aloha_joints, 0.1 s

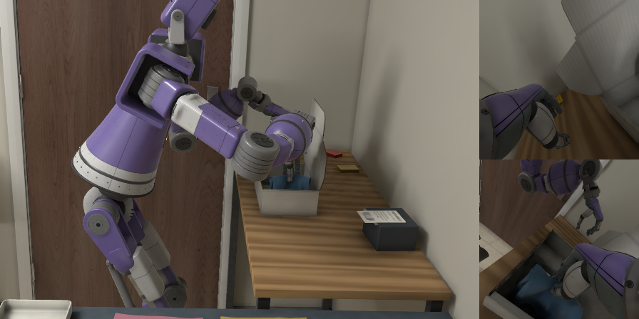R joints 85 38 -76 110 84 -59 -32, 414 1 99, 9 1 -100, -9 100 0, 2, tips 15 33 125, 24 49 125, 4 51 126, -12 48 122. L joints 18 24 11 139 19 -89 16, 423 283 128, 20 2 -98, -97 -11 -21, 42, tips 15 -19 125, 21 -75 126, 4 -75 125, -13 -76 121. Torso joints 474. Base. Camera 222 -1705 748, 2 94 -33, 100 0 6
[0.310, 0.419, 0.200, 2.426, 0.334, -1.546, 0.272, 0.43, 0.015, -0.019, 0.125, 0.021, -0.075, 0.126, 0.004, -0.075, 0.125, -0.013, -0.076, 0.121, 1.479, 0.661, -1.333, 1.912, 1.464, -1.031, -0.551, 0.03, 0.015, 0.033, 0.125, 0.024, 0.049, 0.125, 0.004, 0.051, 0.126, -0.012, 0.048, 0.122, 0.474, 0.000, 0.000, 0.000]

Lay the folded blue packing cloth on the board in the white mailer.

[0.309, 0.419, 0.201, 2.426, 0.335, -1.545, 0.272, 0.43, 0.015, -0.019, 0.125, 0.021, -0.075, 0.125, 0.004, -0.075, 0.125, -0.013, -0.076, 0.121, 1.473, 0.619, -1.347, 1.884, 1.440, -1.031, -0.543, 0.00, 0.017, 0.055, 0.117, 0.020, 0.038, 0.121, 0.005, 0.044, 0.123, -0.012, 0.048, 0.122, 0.474, 0.000, 0.000, 0.000]
